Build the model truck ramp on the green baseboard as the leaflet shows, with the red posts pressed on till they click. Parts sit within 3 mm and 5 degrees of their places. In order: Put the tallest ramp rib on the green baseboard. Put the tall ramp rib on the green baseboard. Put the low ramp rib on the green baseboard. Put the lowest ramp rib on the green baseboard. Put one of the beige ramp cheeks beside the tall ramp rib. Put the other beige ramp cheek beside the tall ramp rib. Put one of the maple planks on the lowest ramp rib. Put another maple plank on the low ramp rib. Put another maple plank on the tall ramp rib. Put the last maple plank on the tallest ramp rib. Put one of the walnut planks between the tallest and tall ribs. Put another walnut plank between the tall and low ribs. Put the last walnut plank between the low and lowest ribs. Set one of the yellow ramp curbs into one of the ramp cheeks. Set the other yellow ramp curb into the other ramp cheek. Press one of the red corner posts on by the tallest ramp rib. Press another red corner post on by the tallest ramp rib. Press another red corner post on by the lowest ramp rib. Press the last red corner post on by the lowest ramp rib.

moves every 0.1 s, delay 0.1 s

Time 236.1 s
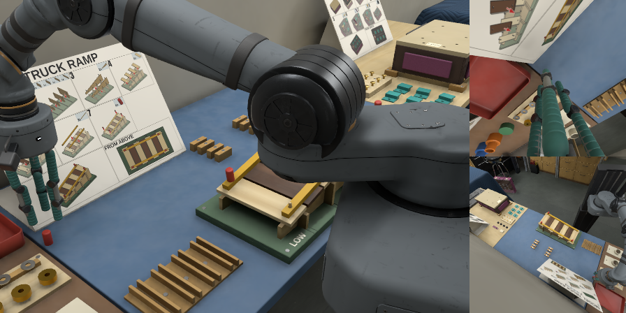C529 R414627428501600500567499574034e460525403

hold
hold
hold
hold
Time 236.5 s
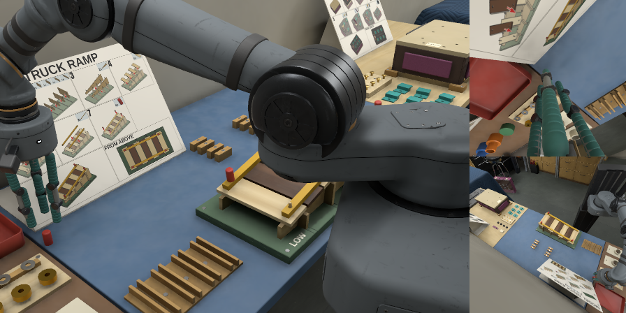C529 R414627428500600500567500574034e460525403

hold
R500505496
R500510493
R500512494
R500512498500500501500
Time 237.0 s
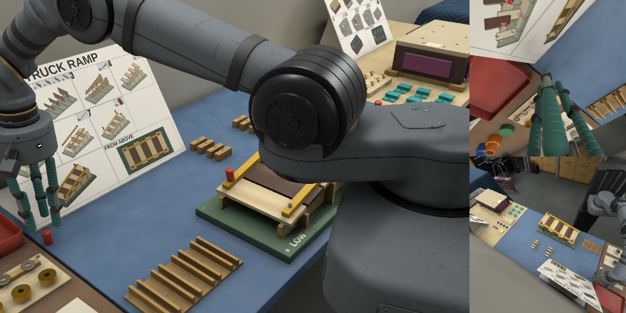C529 R414629427500600500567500574034e460526402

R500512500
R500511500
R499510500
R500510500
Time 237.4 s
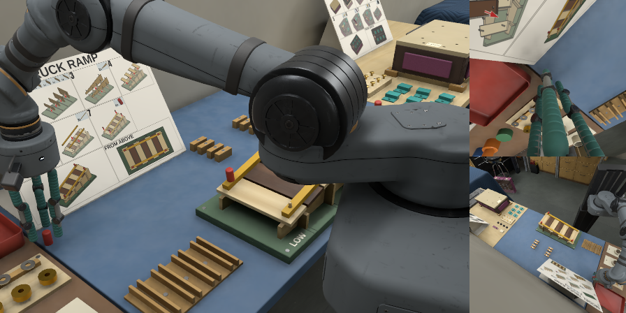C529 R414635426500600500567500574034e459530402

R500506501e500507499
hold
hold
hold
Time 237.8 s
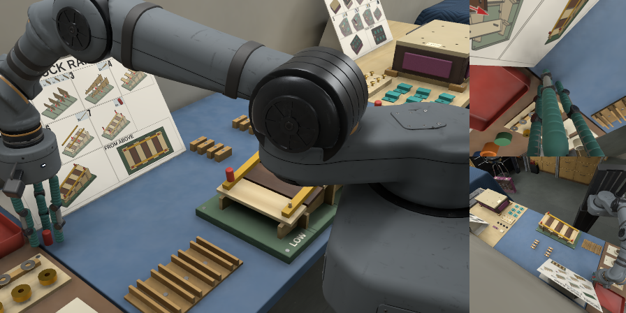C529 R414637426499600500567501574034e459532402

R500500500501500500466
hold
hold
hold
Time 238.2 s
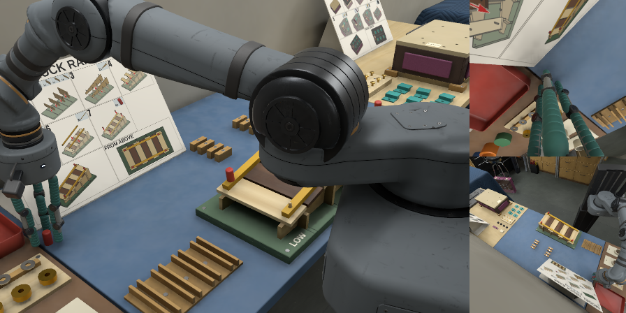C529 R414637426499600501567500574027e459532401

hold
hold
hold
hold
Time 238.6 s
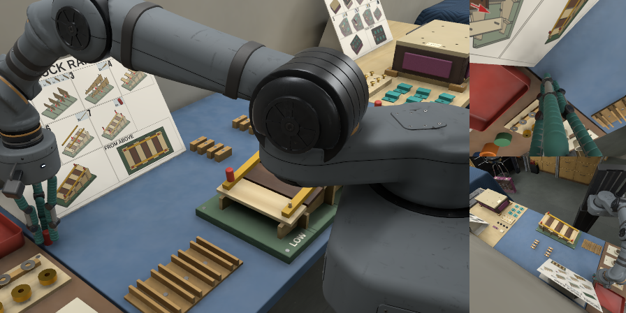C529 R414637426499600501567500574014e459532401

R500498500
R500490500
R500483500
R501483499
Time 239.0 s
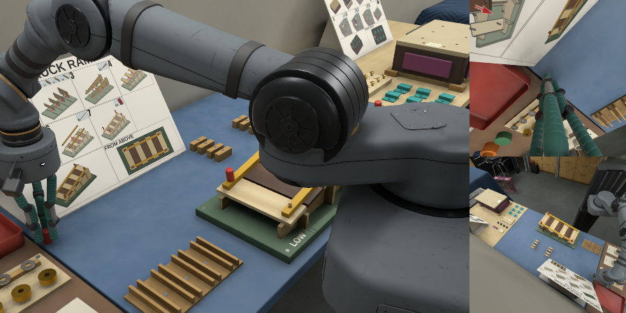C529 R414634426499600501567500574014e459529401

R501487499
hold
hold
R500500500
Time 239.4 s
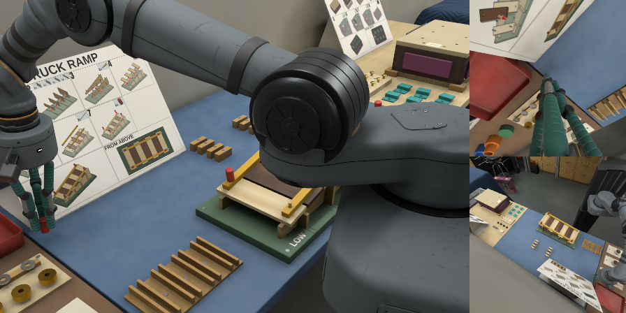C529 R414630426499600501567500574014e460526401

hold
R503499500
R516497500500500499500
R532494501501500499500
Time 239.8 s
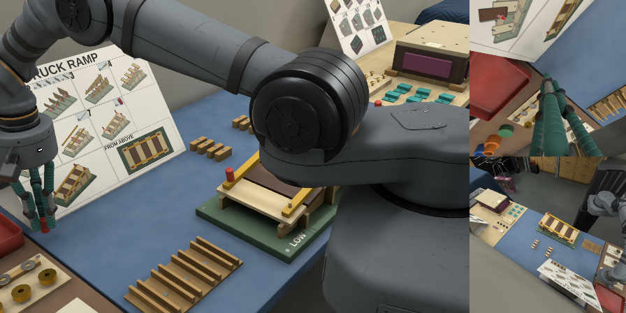C529 R414630426499600501567500574014e460526401

R544491501502500498500
R550489500502500497500
R552490500502500497500
R552490501501500497500
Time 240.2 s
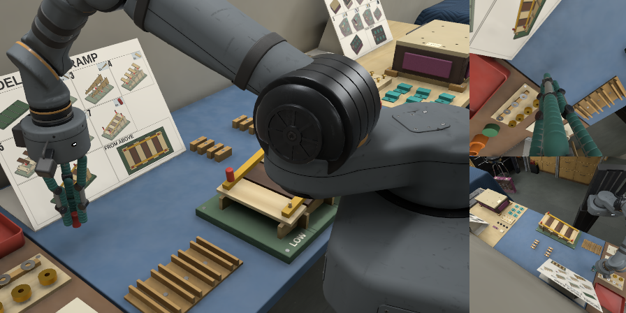C529 R434626426501600503567497574014e472511397

R552490501501500496500
R552490501502500496500e526480493
R552490501502500496500e527481493
R552490500502501497500e527481495
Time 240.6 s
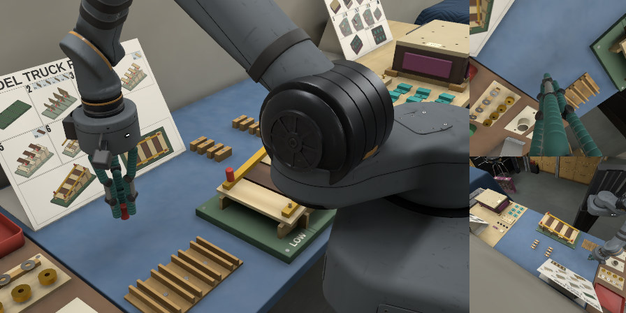C529 R457621426504600506567493574014e484501395

R551490501502501497500e527482495
R551490502502500496500e526484495
R551490501502500496500e526485495
R552490501502500497500e527486497
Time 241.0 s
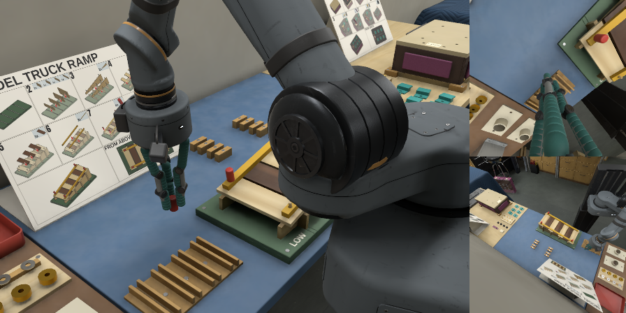C529 R479617426507599509567489574014e497493392

R552490501501500497500e527487496
R552490502501500496500
R551490502502501496500
R550490502502501497500
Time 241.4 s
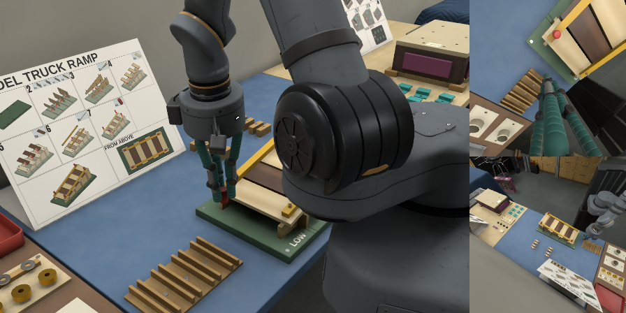C529 R502612426509599511567486573014e510487390

R549490502502500497500
R545492502502500497500
R532500502501500497500
R518506503
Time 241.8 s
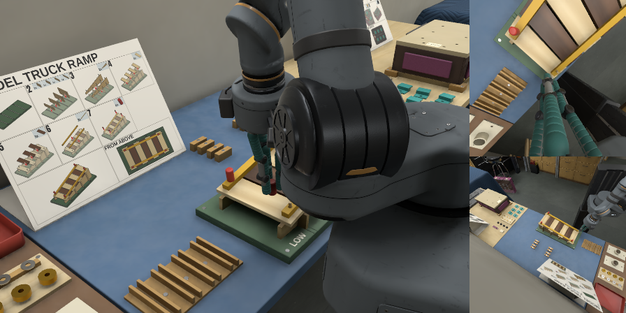C529 R520609426511598514566482573014e518483388

R507505503
R502502502
hold
hold
